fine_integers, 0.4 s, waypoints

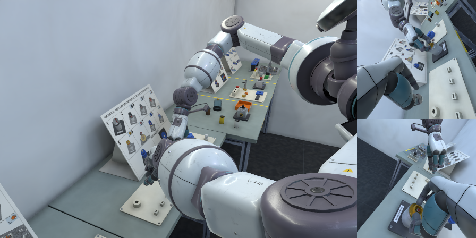R 571 -166 69, -3 6 -100, 36 93 4, 12, tips 24 35 134, 26 79 136, 8 56 79. L 664 47 116, 46 -12 -88, -9 98 -18, 4, tips 22 -40 153, 24 -76 155, 8 -54 93. Camera 529 755 684, 5 -90 -44, -100 -6 2
57071,-16607,6871,-5732,-30441,-823,1224,2447,3478,13357,2599,7850,13602,842,5634,7883,66367,4696,11629,-1760,26586,-2127,408,2152,-4031,15345,2365,-7569,15534,806,-5389,9269

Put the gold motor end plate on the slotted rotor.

57071,-16600,6872,-5776,-30407,-839,1579,2441,3162,13378,2546,8136,13635,847,5577,7809,66361,4692,11621,-1760,26586,-2127,418,2140,-4039,15346,2384,-7518,15533,799,-5400,9271
